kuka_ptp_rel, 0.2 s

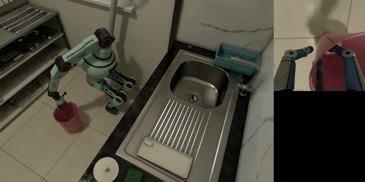R joints 121 110 52 20 33 -108, -360 -381 231, 5 11 -99, 84 -54 -1, 44, tips 0 -28 146, 27 16 146, -26 16 146. Torso joints 55. Base. Camera 768 -987 1714, -29 57 -77, 90 44 -1

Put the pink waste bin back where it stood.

GRIP(35.5)
SET_thumb({thumb_x 0.0, thumb_y 3.1, thumb_z 0.0})
SET_index({index_x -2.3, index_y -0.7, index_z 0.0})
SET_middle({middle_x 2.3, middle_y -2.2, middle_z 0.0})
